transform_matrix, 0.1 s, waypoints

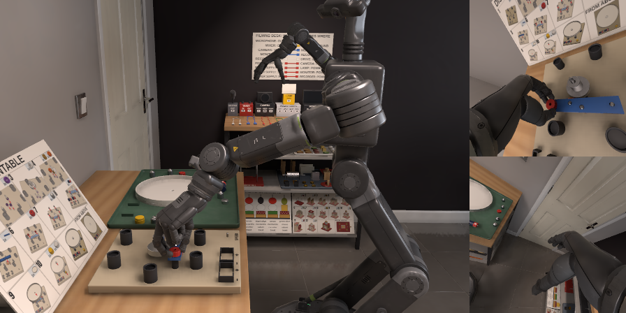R 304 -329 354, 0 0 -100, 100 0 0, 96, tips 15 -12 123, 21 106 124, 4 106 125, -13 107 122, -28 104 102. L 360 619 70, 1 0 -100, -75 -66 0, 17, tips 15 -29 124, 25 -61 126, 7 -61 125, -10 -43 56, -22 -42 51. Base. Camera 40 1368 524, 23 -93 -28, -97 -24 1
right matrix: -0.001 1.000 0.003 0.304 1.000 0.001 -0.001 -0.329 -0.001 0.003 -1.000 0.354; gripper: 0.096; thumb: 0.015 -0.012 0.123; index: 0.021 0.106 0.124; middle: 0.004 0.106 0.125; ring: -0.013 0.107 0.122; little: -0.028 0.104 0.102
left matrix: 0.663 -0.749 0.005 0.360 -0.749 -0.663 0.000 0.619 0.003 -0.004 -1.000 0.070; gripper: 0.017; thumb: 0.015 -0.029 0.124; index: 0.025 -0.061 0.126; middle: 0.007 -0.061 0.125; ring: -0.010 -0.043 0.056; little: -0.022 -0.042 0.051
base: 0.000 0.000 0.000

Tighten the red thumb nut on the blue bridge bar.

right matrix: -0.001 1.000 -0.001 0.305 1.000 0.001 -0.001 -0.329 -0.001 -0.001 -1.000 0.353
left matrix: 0.528 -0.849 0.005 0.362 -0.849 -0.528 -0.003 0.619 0.005 -0.003 -1.000 0.070; gripper: 0.002; thumb: 0.019 -0.059 0.112; index: 0.021 -0.044 0.119; middle: 0.006 -0.049 0.119; little: -0.021 -0.041 0.052
